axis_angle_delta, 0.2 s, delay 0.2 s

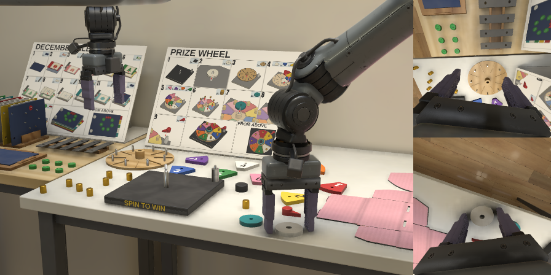R 182 -292 15, 0 0 -100, -50 87 0, 64. L 460 271 152, 0 0 -100, 97 -23 0, 94. Base. Camera -765 -542 421, 89 39 -24, 40 -92 -1

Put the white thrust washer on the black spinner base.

right position: 0.0 0.0 -0.4; rotation: 0.19 -0.87 0.46 0.2; gripper: 2.4
left position: 0.0 0.0 0.0
base: 0.0 0.0 0.0
